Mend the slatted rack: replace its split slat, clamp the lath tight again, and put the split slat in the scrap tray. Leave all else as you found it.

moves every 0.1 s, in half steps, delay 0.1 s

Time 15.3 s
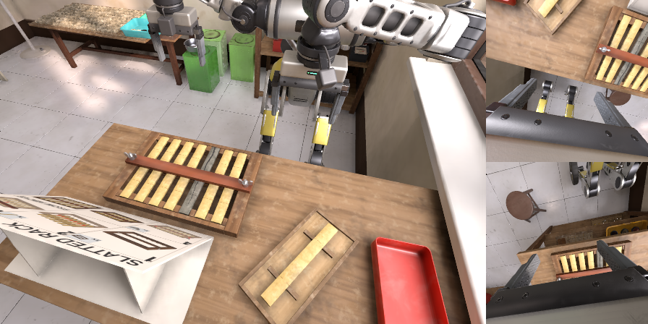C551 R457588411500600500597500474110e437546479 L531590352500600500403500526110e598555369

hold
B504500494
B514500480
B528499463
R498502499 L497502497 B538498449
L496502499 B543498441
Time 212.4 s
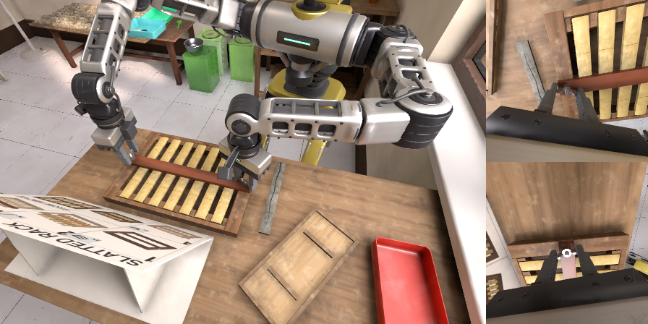C551 R420630361499600500516500599037e434547426 L499630337500600500423500564036e571572329

R499500502500500500490
hold
hold
hold
R499500502500502500500 L500500500500502500500
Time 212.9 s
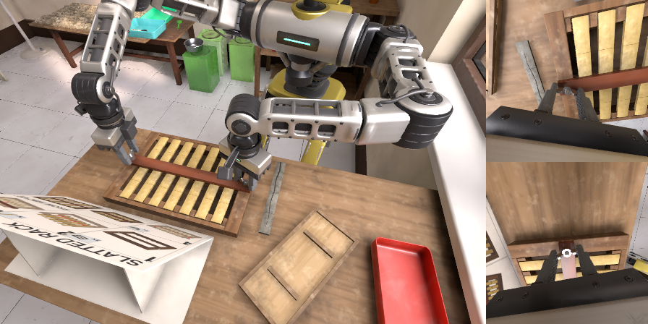C551 R420630361499600500516500599036e434547426 L499630337500600500423500564036e571572329

R499500502500508500500 L500500500500506500500
R499500502500512500500 L500500500500512500500
R498500499500514500500e497504501 L500500500500514500500
R498500499500514500500 L500500500500514500500
R498500499500514500500 L500500500500514500500
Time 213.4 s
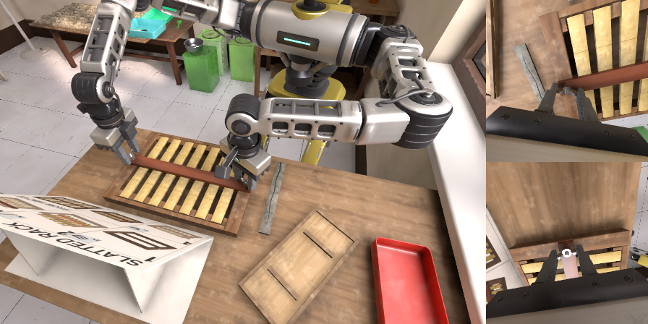C551 R420630361499600500525500597036e434547426 L499630337500600500429500570036e571572329

R498500499500514500500 L500500500500514500500
R498500499500514500500 L502500501500514500500
R498500499500514500500e497502501 L502500501500514500500
R498500499499514502500 L502500501500514500500
R498500499499516502500 L502500501500516500500
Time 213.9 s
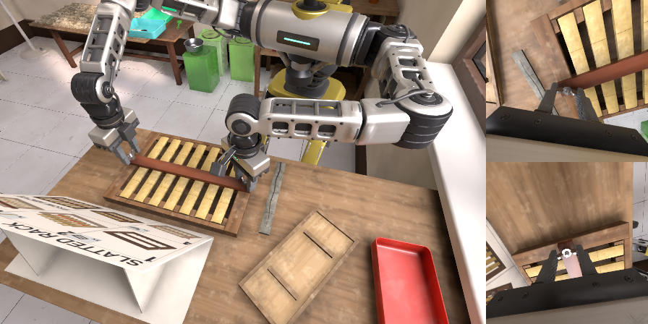C551 R420630361499600500537500593036e434547426 L499630337500600500438500579036e571572329

R498500499500516500500 L500500500500516500500
R498500499500514500500e497504501 L500500500500514500500
R498500499500514500500 L502500501500514500500
R497500501500514500500 L502500501500514500500
R499500502499514502500 L500500500500514500500
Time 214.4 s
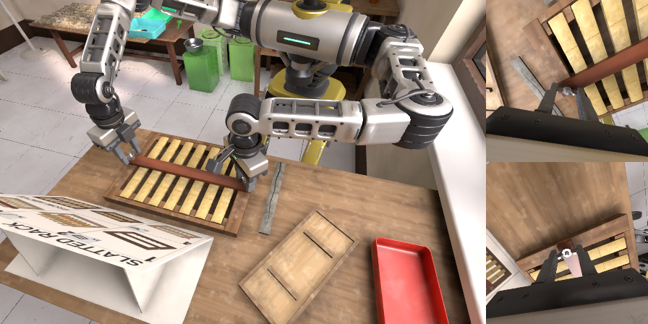C551 R420630361499600500549500587036e434548426 L499630337499600500450500586036e571572329

R499500502499514502500 L500500500501514498500
R498500499500514500500 L500500500501514498500
R498500499500516500500e497504501 L500500500500516500500
R498498499500516500500 L500500500500516500500
R498498499500514500500 L500500500500514500500
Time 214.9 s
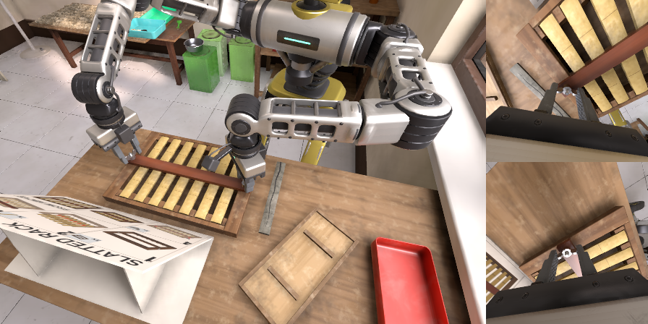C551 R420630361499600500560500580036e434547426 L499630337500600500461500592036e571572329

R498498499500514500500 L500500500500514500500
R499498497500514500500 L500502500500514500500
R498498499500514500500e499504502 L500500500500514500500
R498498499500514500500 L500500500500514500500
hold
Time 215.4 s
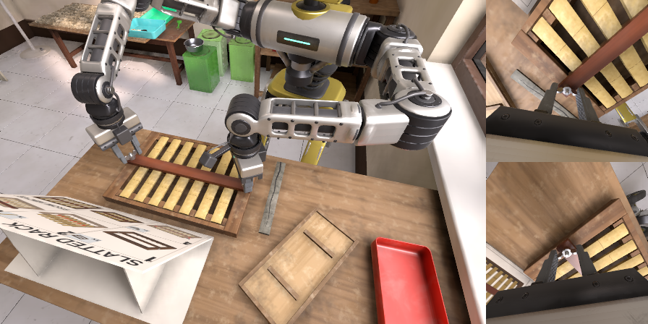C551 R420630361499600500569500572036e434548426 L499630337500600500473500596036e571573329

hold
R498498499500502500515 L500500500500502500514
R498498499500502500513 L500500500500502500513
R501498498500500500500
R503500499
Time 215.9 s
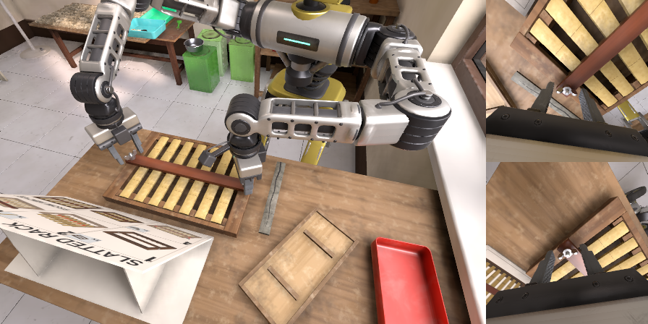C551 R420630361499600500572500570049e434548426 L499630337500600500476500597049e571573329

R502500501500492500500 L500500500500492500500
R500500500500462500500 L502500501500462500500
R498500499500430500500 L502500501500428500500
R500500500502408501500 L500500500500406500500
R500502500502396501500e487518508 L498500499500396500500
